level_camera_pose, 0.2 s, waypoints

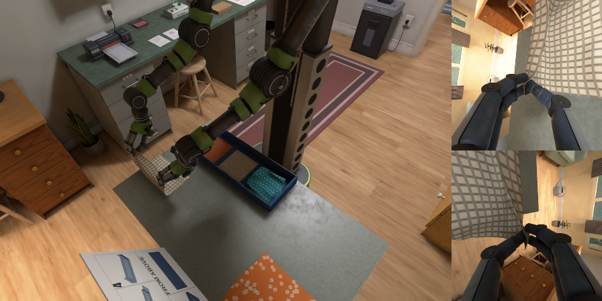R -451 861 734, -40 70 -59, -50 -71 -49, 0, tips 0 -5 146, 12 5 147, -12 6 148. L -300 861 580, -77 63 -12, 50 71 49, 0, tips 0 5 147, 12 -6 147, -12 -5 148. Base. Camera 950, -5 77 64, 100 7 0
R387715433460570441450429451000t500500500i500500500m500500500 L425715395423563488550571549000t500500500i500500500m500500500 B500500500

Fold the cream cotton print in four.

R391716438461571441450430449000t500510495i500492496m500491497 L429717399424564488550570551000t500489495i500508497m500510496
